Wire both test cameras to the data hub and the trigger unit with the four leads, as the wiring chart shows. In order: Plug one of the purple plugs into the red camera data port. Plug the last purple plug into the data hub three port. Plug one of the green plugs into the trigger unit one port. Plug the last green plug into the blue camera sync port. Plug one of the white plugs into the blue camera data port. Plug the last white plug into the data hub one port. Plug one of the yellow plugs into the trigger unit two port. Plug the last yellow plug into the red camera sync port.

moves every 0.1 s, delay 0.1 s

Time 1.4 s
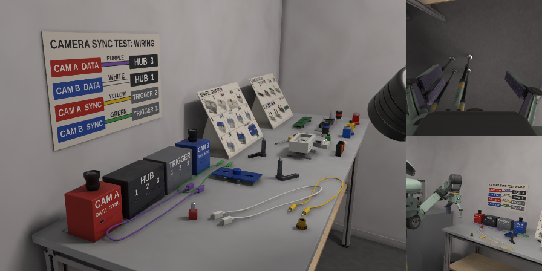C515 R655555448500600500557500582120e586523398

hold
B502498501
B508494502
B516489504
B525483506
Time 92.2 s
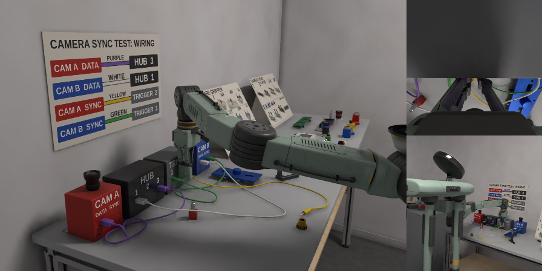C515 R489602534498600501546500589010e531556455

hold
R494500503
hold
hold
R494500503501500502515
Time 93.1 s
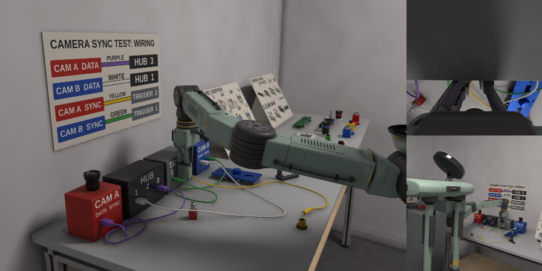C515 R489602534498600501546500589016e531556455

R502500498499500498500
R502500499
hold
hold
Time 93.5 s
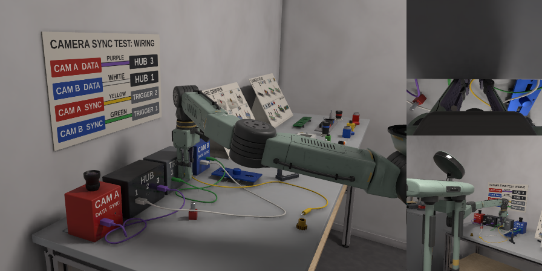C515 R490602534500600500546500589017e531556455

R500500500500500500483
hold
hold
hold
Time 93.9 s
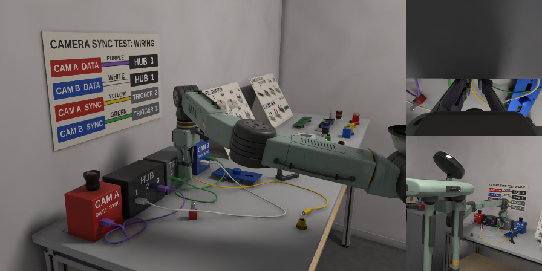C515 R490602534500600500546500589011e531556455

hold
hold
hold
R499500501
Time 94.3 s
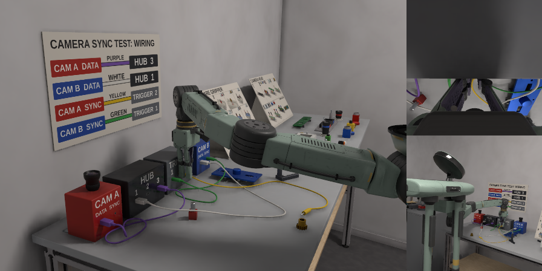C515 R490602534500600500546500589010e531556455

R498500501
R496500502
R494500503
hold
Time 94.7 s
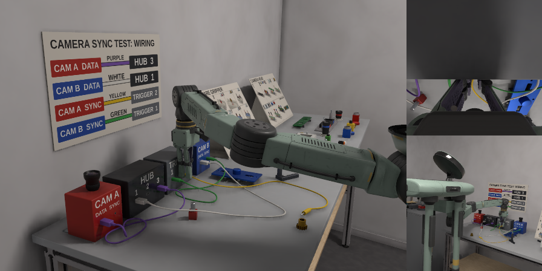C515 R489602534501600499546500589010e532556456

hold
R498500501501500501517
R500500500
R501500499
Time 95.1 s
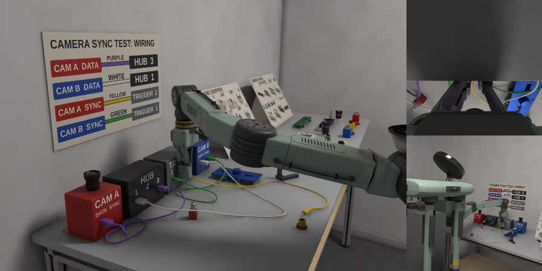C515 R489602534501600500546500589017e532556456

R502498499500500501500
R503490499
R506481498500499500500
R513470493500496500500
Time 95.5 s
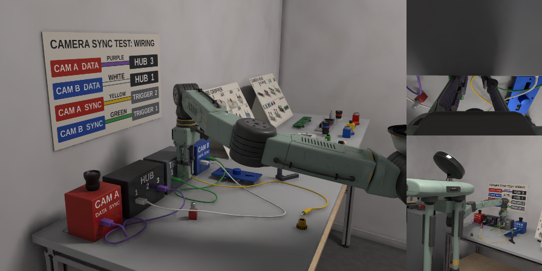C515 R491598533500600500545500589028e532554455

R522467488500491500500e502480482
R537473481500484500500e501482469
R550484473500477499500e501487458
R558494469500473499500e502491453
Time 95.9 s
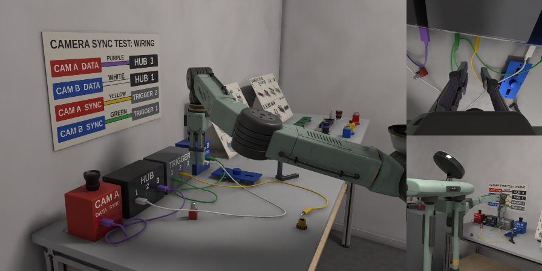C515 R505587526499600501525500597028e532547442

R561498467500471499500e505490455
R561499468499472499500e507490460
R561500468499472498500e510488463
R560501468500472498500e512487466
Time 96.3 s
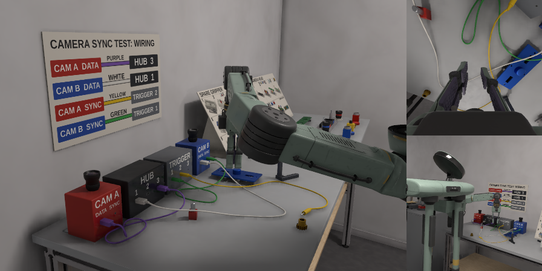C515 R532586513498600500483499599028e536542424

R561501468500472498500e514485468
R561500469500473498500e516483471
R561501468499472498500e516485473
R558504469499473498500e509498479
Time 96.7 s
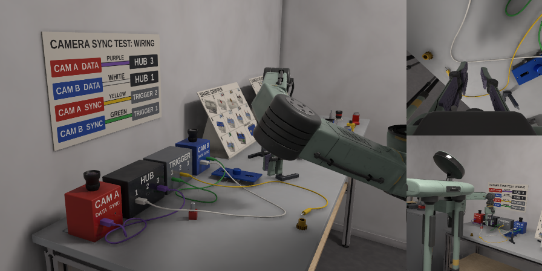C515 R557586499499600500445499584028e543535411

R556510471500475498500e508500482
R540522479500485498500e504503488
R525531487e500505494
R512530494e497508499
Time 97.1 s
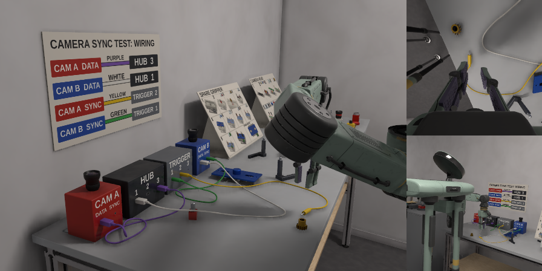C515 R575595490499600500427499569028e545536405

R504521498500500499500e497507501
R501511500
hold
hold
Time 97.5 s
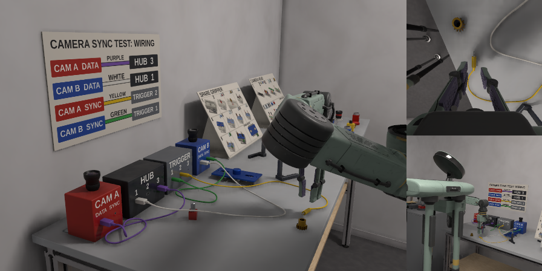C515 R576601490500600500427500569028e544538405

hold
R500506500500501500500
R501514500
R501520500500502500500
R501521501
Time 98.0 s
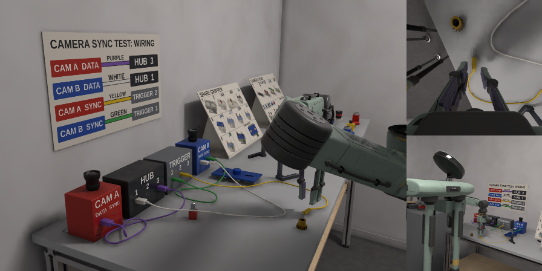C515 R576604490500600500428500569028e543539406

R501517501
R500513501
hold
R500502500
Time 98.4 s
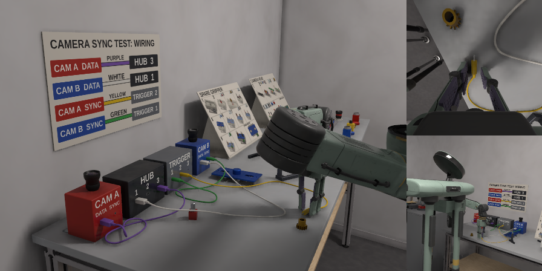C515 R577611490500600500429500570028e541541407

hold
R500500500500500500472
hold
hold
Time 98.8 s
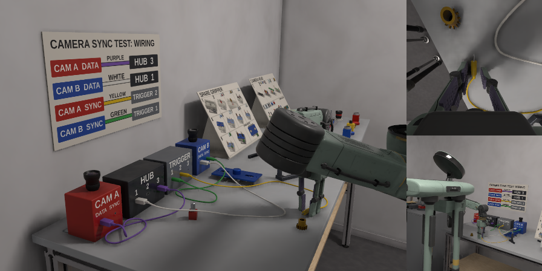C515 R577611490500600500429500570020e541541407

hold
hold
hold
hold
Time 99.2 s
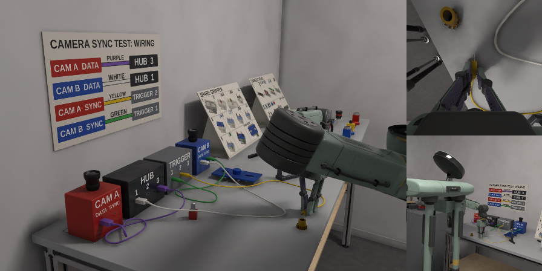C515 R577611490500600500429500570011e541541407

hold
hold
hold
R500490499
R499478499
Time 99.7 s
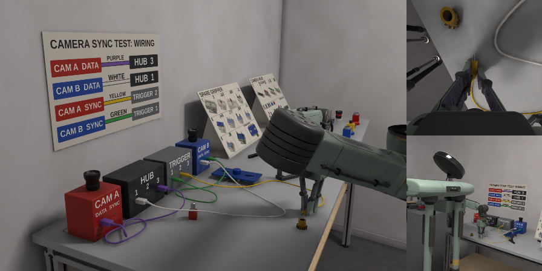C515 R577610490500600500429500570010e542541407

R495466497500502500500
R489459493499505500500
R477456485499511500500
R466459478499517500500
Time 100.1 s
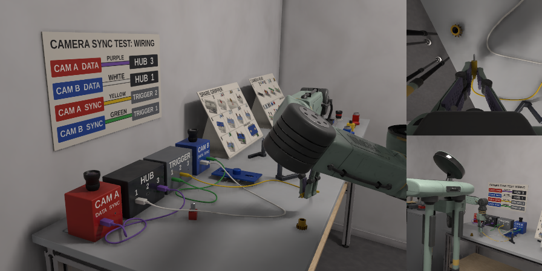C515 R572593487500600500435500576010e545540400

R455471470499520500500e513518466
R447485465499521501500e522511462
R444495463499521501500e528503462
R444498464499521501500e529496468
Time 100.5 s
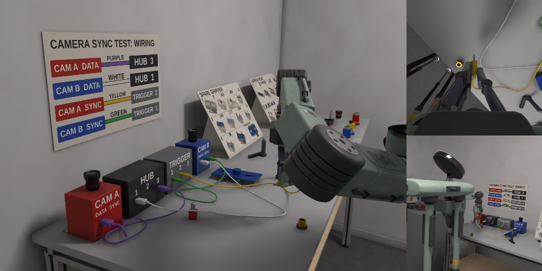C515 R551585473500600500460500592010e554545385

R444500464499521502500e524497476
R442500462499522502500e519500481
R442501464500522502500e513501488
R439501466500522502500e508498494
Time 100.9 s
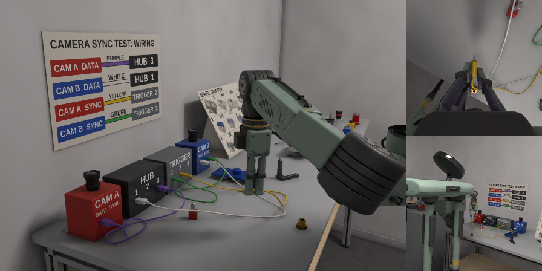C515 R527585457499600501490499600010e562546376

R437501474499521502500e496501503
R435500482499521502500e484507512
R433501493499521502500e475508522
R433502502500521502500e471506530
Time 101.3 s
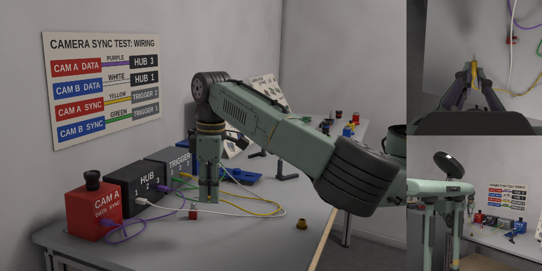C515 R500585449499600501521499598010e557548381

R433502510500521502500e468504538
R434505516500519502500e467505544
R437513519499512503500e469507547
R443522518e473510546
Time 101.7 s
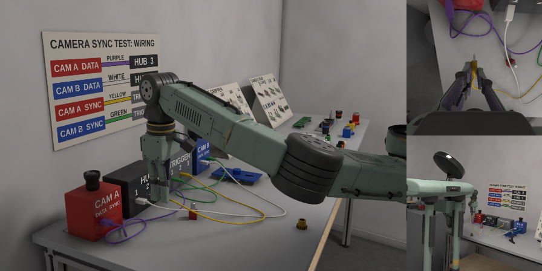C515 R473587454499600502545499589010e542550399

R459531514e482514532
R474536511e489516518
R483529508
R487518507
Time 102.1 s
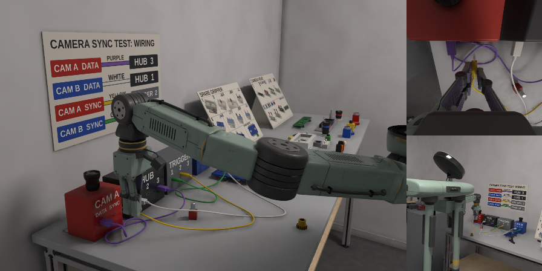C515 R460600459497600502545500589010e536556410

R492509504
hold
hold
hold
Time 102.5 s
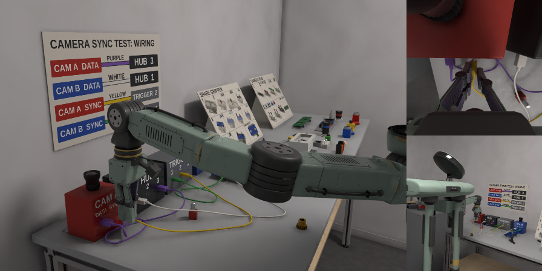C515 R458602460496600501545500589010e535557412

R500500501
R498500502
R497500502
R496500502
R495500502
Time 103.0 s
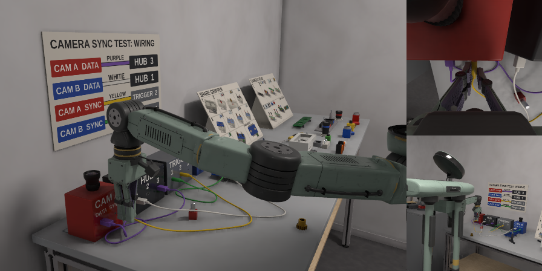C515 R457602461497600501545500589010e535557414

R495500503
R495500503
R494500503
R494500503501500501500
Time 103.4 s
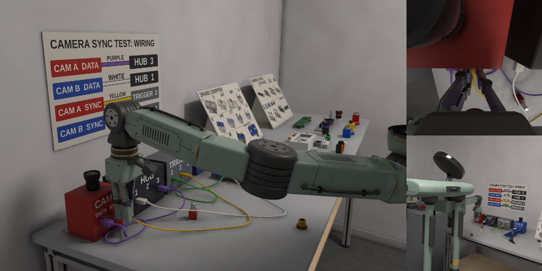C515 R455602461497600501545500589010e534557417

R494500503
R493500504
R492500504
hold
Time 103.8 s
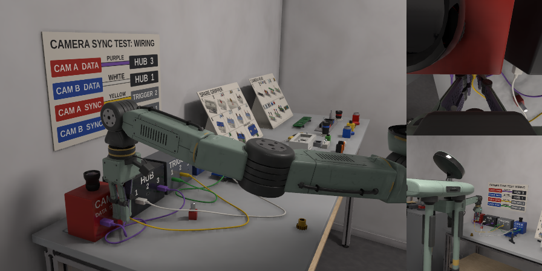C515 R453602462498600502545500589010e533557420

R496500502
hold
hold
R498500501500500502517
R500500500
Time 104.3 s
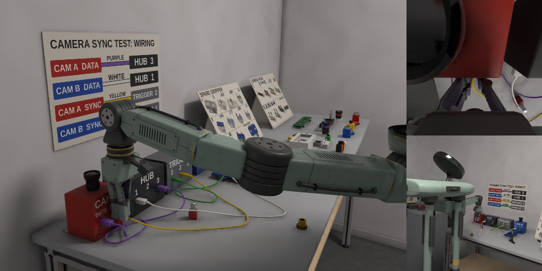C515 R453602462497600501545500589011e533557420

R501500500
R502498499
R502490499
R503481499
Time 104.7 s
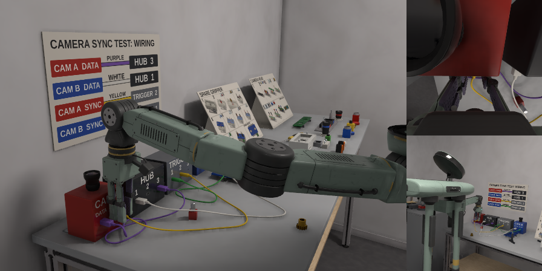C515 R453600462496600501545500589028e533557418

R505469500e503482502
R509459502e504477503
R517452511501500501500e506475500
R526451521502500503532e508476494
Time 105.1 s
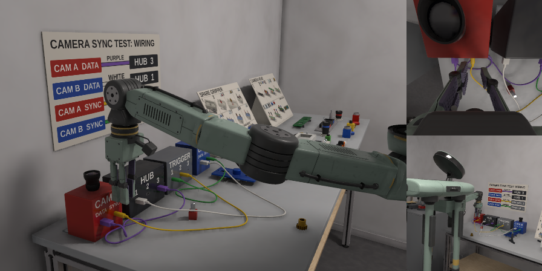C515 R458584464495600502545500589028e535548418

R534460532503500506500e511481485
R539469540505500509500e511486481
R541475544506500510500e510489483
R542477545506500511500e508490488
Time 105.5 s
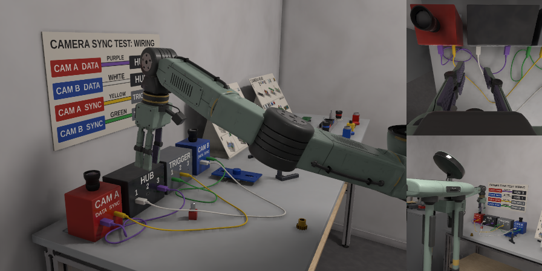C515 R473569480483598508545501589049e540541412

R542478545507500511500e507489493
R539480542506500510500e506488499
R534483536505501508500e504489503
R529485532505501507500
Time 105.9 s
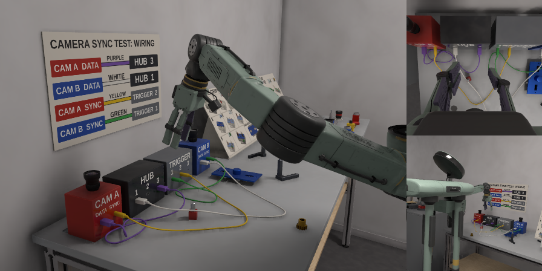C515 R490561498467593515545501589060e543536411

R521489523504500505500e498500505
R514493515503500503500e494508506
R506497508e495507505
Re497504503
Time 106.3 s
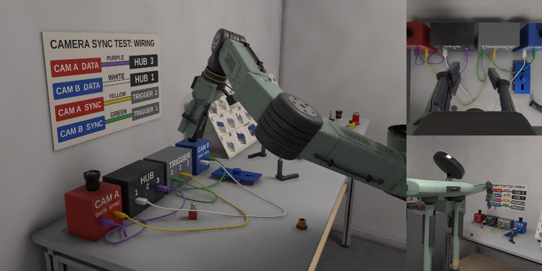C515 R496557505462591519545500589060e541537413

hold
hold
hold
hold
